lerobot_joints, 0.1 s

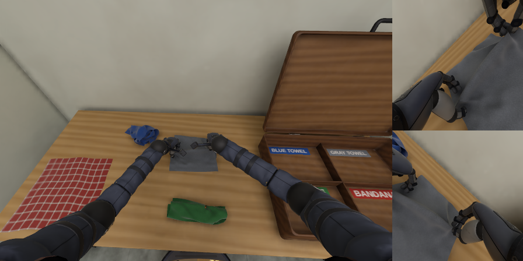R joints 35 17 -59 75 7 -57 54, 599 -76 67, 5 -1 -100, 100 5 5, 0, tips 15 42 123, 23 55 125, 6 54 125, -10 43 56, -22 41 51. L joints 25 11 -34 64 13 -42 14, 608 117 16, 4 -1 -100, -97 25 -4, 39, tips 15 -18 124, 24 -72 125, 6 -71 125, -10 -40 65, -21 -39 59. Torso joints 863. Base. Head 0 50. Camera 126 0 770, 64 0 -77, 0 -100 0
{"right_j1.pos": 35.2, "right_j2.pos": 17.0, "right_j3.pos": -58.8, "right_j4.pos": 74.6, "right_j5.pos": 6.6, "right_j6.pos": -56.6, "right_j7.pos": 54.2, "right_grip.pos": 0, "right_thumb_x.pos": 15.4, "right_thumb_y.pos": 41.6, "right_thumb_z.pos": 123.2, "right_index_x.pos": 23.5, "right_index_y.pos": 54.6, "right_index_z.pos": 125.2, "right_middle_x.pos": 6.3, "right_middle_y.pos": 54.1, "right_middle_z.pos": 124.8, "right_ring_x.pos": -9.6, "right_ring_y.pos": 42.7, "right_ring_z.pos": 56.0, "right_little_x.pos": -21.7, "right_little_y.pos": 41.4, "right_little_z.pos": 51.1, "left_j1.pos": 25.1, "left_j2.pos": 10.9, "left_j3.pos": -33.7, "left_j4.pos": 63.6, "left_j5.pos": 13.1, "left_j6.pos": -42.0, "left_j7.pos": 14.4, "left_grip.pos": 40, "left_thumb_x.pos": 14.6, "left_thumb_y.pos": -17.9, "left_thumb_z.pos": 124.0, "left_index_x.pos": 23.7, "left_index_y.pos": -72.1, "left_index_z.pos": 125.3, "left_middle_x.pos": 6.4, "left_middle_y.pos": -71.2, "left_middle_z.pos": 124.6, "left_ring_x.pos": -10.0, "left_ring_y.pos": -40.3, "left_ring_z.pos": 65.3, "left_little_x.pos": -21.4, "left_little_y.pos": -39.0, "left_little_z.pos": 58.9, "t1.pos": 863.3, "forward.pos": 0.0, "left.pos": 0.0, "turn_left.pos": 0.0, "pan.pos": 0.0, "tilt.pos": 50.0}

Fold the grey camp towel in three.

{"right_j1.pos": 35.3, "right_j2.pos": 17.0, "right_j3.pos": -58.8, "right_j4.pos": 74.6, "right_j5.pos": 6.6, "right_j6.pos": -56.6, "right_j7.pos": 54.2, "right_grip.pos": 0, "right_thumb_x.pos": 16.6, "right_thumb_y.pos": 50.6, "right_thumb_z.pos": 120.0, "right_index_x.pos": 22.1, "right_index_y.pos": 48.7, "right_index_z.pos": 123.0, "right_middle_x.pos": 5.7, "right_middle_y.pos": 49.9, "right_middle_z.pos": 122.6, "right_ring_x.pos": -9.7, "right_ring_y.pos": 42.9, "right_ring_z.pos": 55.8, "right_little_x.pos": -21.3, "right_little_y.pos": 41.4, "right_little_z.pos": 51.1, "left_j1.pos": 25.3, "left_j2.pos": 10.7, "left_j3.pos": -33.7, "left_j4.pos": 62.9, "left_j5.pos": 13.1, "left_j6.pos": -41.4, "left_j7.pos": 14.3, "left_grip.pos": 21, "left_thumb_x.pos": 15.6, "left_thumb_y.pos": -30.9, "left_thumb_z.pos": 122.0, "left_index_x.pos": 22.6, "left_index_y.pos": -66.1, "left_index_z.pos": 124.5, "left_middle_x.pos": 5.7, "left_middle_y.pos": -65.5, "left_middle_z.pos": 123.4, "left_ring_x.pos": -10.0, "left_ring_y.pos": -40.0, "left_ring_z.pos": 62.8, "left_little_x.pos": -20.4, "left_little_y.pos": -40.0, "left_little_z.pos": 55.9, "t1.pos": 863.2, "forward.pos": -0.1, "left.pos": 0.0, "turn_left.pos": 0.0, "pan.pos": 0.0, "tilt.pos": 50.1}
